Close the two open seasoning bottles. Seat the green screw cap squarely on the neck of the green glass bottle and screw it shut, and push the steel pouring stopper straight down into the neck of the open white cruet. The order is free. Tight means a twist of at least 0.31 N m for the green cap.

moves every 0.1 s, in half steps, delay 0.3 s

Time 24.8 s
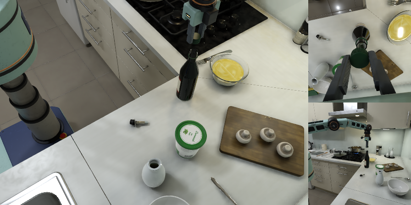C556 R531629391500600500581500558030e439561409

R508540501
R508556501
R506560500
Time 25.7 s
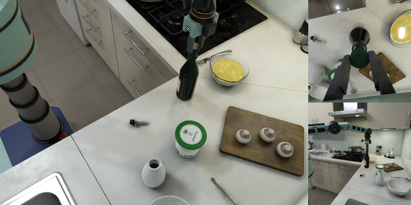C556 R532639391500600500581500558030e440569410

hold
R500504500498502499500
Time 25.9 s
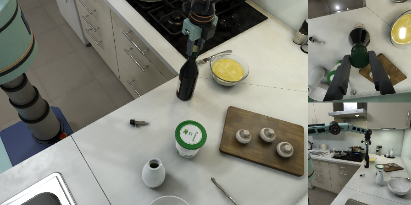C556 R532642391500600500581500558030e441571410

R500508500498522499500
R497514501498544499500
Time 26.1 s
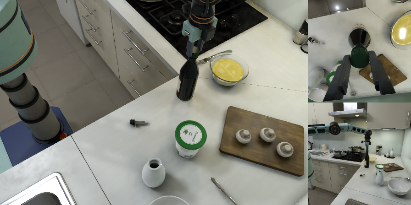C556 R532643391500600500581500558030e441571410

R498520499500572500500
R497526501500592500500
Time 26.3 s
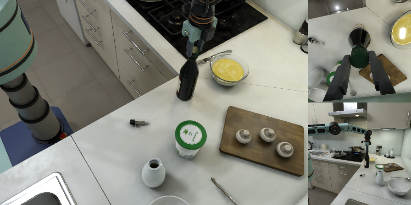C556 R532643391500600500581499558030e441571410

R497532501500606500500
R497538501500612500500
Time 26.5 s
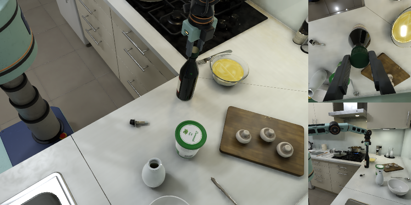C556 R532643391501600500586499551030e440570409

R497544501502614501500
R496548501502614501500
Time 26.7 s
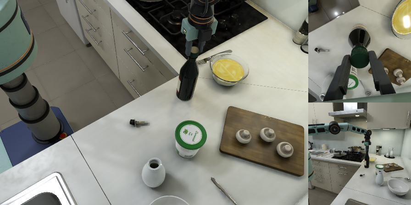C556 R532643391501600500595499531030e440570410

R495552503501614503500
R495554503503614503500
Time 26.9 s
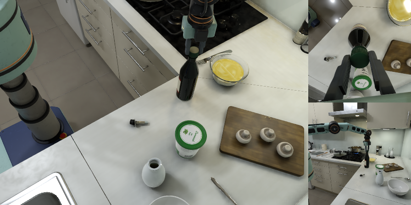C556 R532643391502600500600498502030e440569410

R495556503503614503500
R495556503503612503500
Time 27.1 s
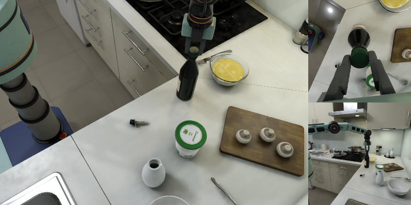C556 R532644391502600500598498479030e441569411

R495558503503612503500
R495558503503614503500
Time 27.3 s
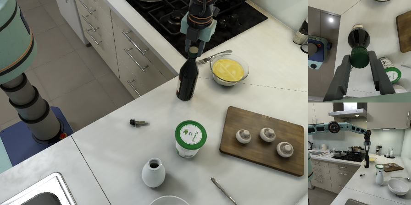C556 R532644391502600499583498444030e441568411

R495558503503614503500
R495558503503614503500
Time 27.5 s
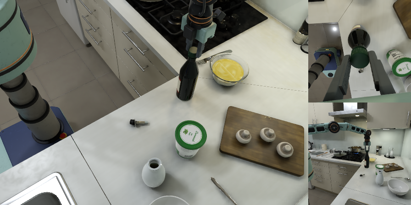C556 R532644391503600499563498422030e441568412

R495560503505614504500
R495560503505614504500
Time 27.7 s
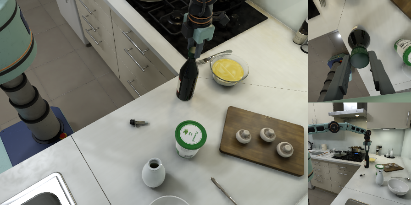C556 R532644391503600499544498410030e441568412

R494560504505614504500
R492560504505614504500
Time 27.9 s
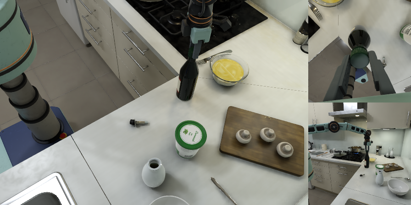C556 R532644391503600499507499400030e441568413

R494560504505614504500
R494560504505614504500
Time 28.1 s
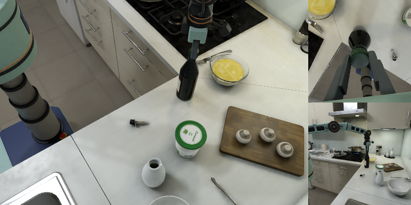C556 R532644391503600499477500403030e441568414

R494560504505614504500
R494560504505614504500
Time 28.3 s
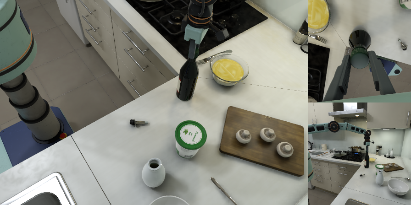C556 R532644391503600499449500414030e441568414

R494560504505614504500
R494562504505614504500
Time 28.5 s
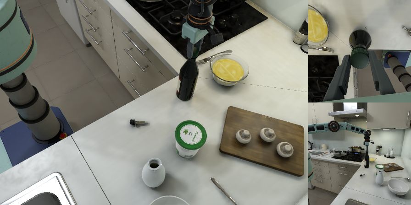C556 R532644391503600499426501433030e442568415

R494562504505612504500
R494562504505610504500
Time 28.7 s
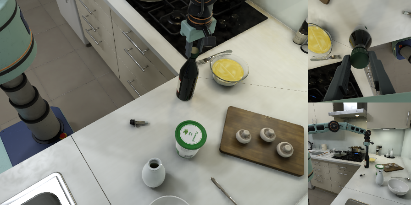C556 R532644391503600499409502458030e442568416

R494562504505600504500
R494562504505590504500
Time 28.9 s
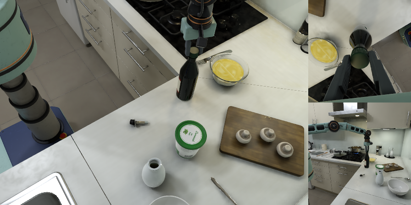C556 R532644391503600499402503480030e442568416

R495562503503576503500
R495562503503566503500
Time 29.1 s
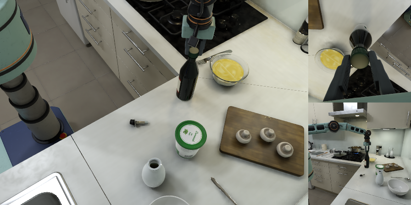C556 R532644391503600499401503517030e442568417

R495562503503558503500
R495562503503552503500
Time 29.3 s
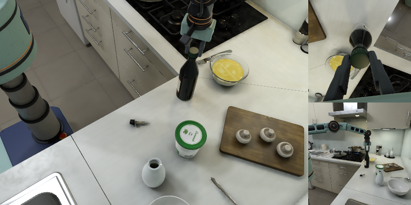C556 R532644391503600499409503541030e442569417

R495562503503542503500
R496562505503532503500
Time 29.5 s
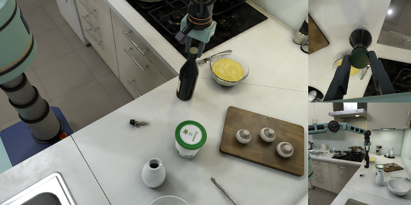C556 R532644391503600499416503554030e442569418

R496562505503524505500
R507506498500494500500
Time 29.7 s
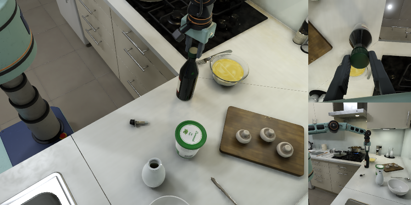C556 R532644391503600499426503568030e442568418

hold
R507506498500488500500
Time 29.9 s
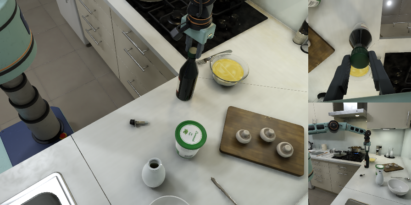C556 R532644391503600499433503574030e442568418

hold
hold
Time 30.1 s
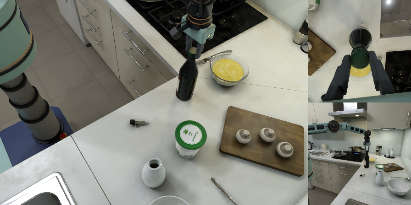C556 R532644391502600499435503576030e442568418

R500500500500500500500
hold
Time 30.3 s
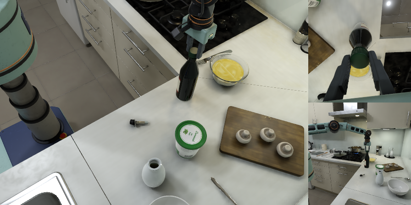C556 R533644391502600499431502573030e442568418

hold
hold
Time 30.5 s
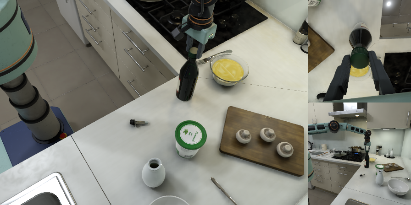C556 R532644391502600499431502572030e442568418

R500500500500500500514
R501500498500500500513
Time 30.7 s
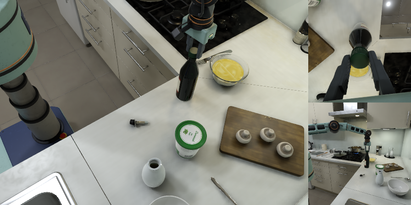C556 R532644391502600499431502572030e442568418

hold
hold
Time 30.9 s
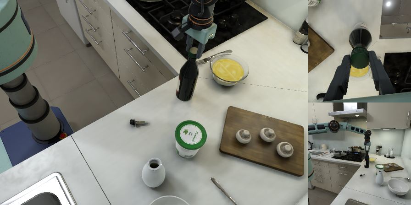C556 R532644391502600499431502572030e442568418

R500494500
R500478500
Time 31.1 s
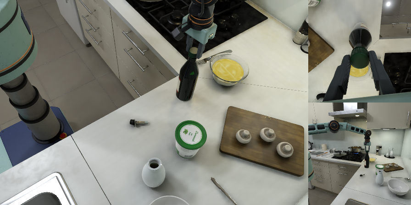C556 R532644391502600499431502572036e442568418

R498456499501496498500
R486424491501486496500
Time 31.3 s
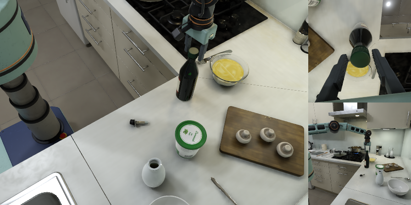C556 R533644391502600499431502572044e442568418

R468406481503468497500
R444418460506440496500
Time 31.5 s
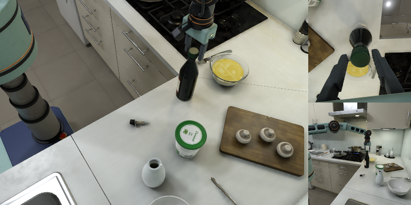C556 R533644391502600499431502572043e442568418

R424450445510414495483
R415494438512394496500
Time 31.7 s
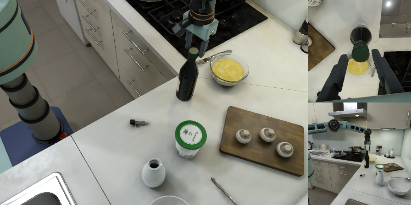C556 R532639391502600499430502571043e442564418

R417524440516384497500
R423548447515380499500
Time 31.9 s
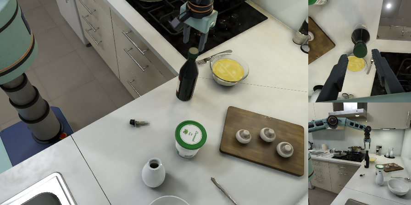C556 R530633389503600500424502565043e439554418

R428562451516378501500
R434570452516378503500
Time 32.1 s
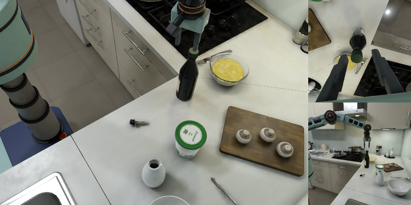C556 R523630383504600505408502539043e435546414

R436578453516378508500
R439584454514378509500
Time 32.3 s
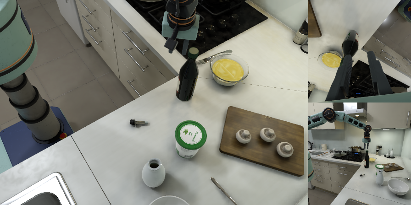C556 R516633379502599510400502508026e432544408

R442588458513378513500
R447590457510378514500
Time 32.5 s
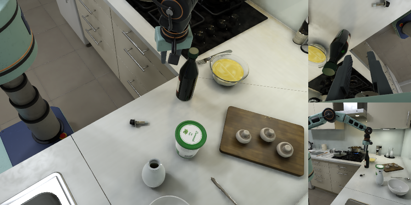C556 R511638375498599514403501476026e431546402

R451596458508378515500
R455606458505380516500
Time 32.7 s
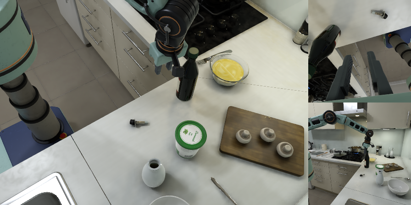C556 R506644372491598516416501446026e431552398

R460616457503388516500
R467626461502408513500
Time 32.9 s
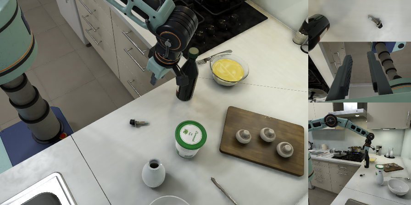C556 R503650369484598515432501427026e432559396

R475630466501432511500
R483622475500460506500
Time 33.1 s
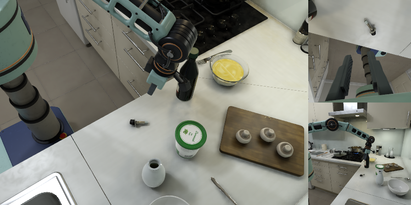C556 R498659365474596509467500406026e434566395

R491606484
R494580492
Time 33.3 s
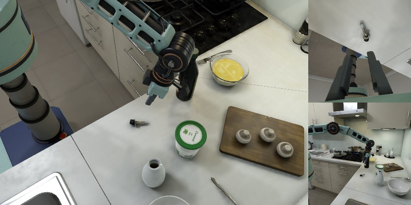C556 R495669362469595502495500400026e435574395

R497556497
R501532498
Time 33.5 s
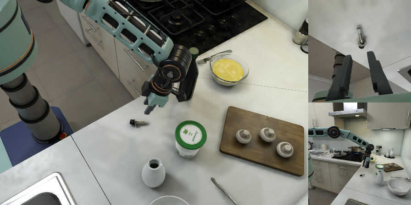C556 R494679359466594497509500400026e436582395

hold
hold
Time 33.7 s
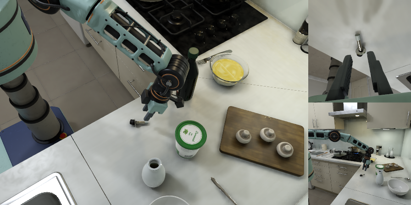C556 R493686358466594496512500401026e436590396

hold
hold
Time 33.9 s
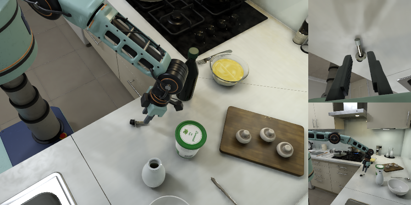C556 R493690358466594496512500401026e436593396

R492508499500500500492
R484518499
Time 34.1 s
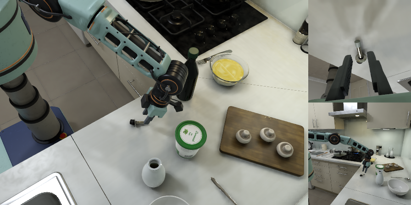C556 R493690358466594496512500401026e436595396

R479530499
R479536499
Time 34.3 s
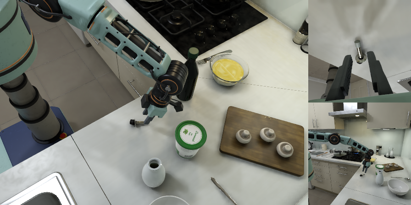C556 R493691358466594496512500401026e436595396

R484538499
R488534498
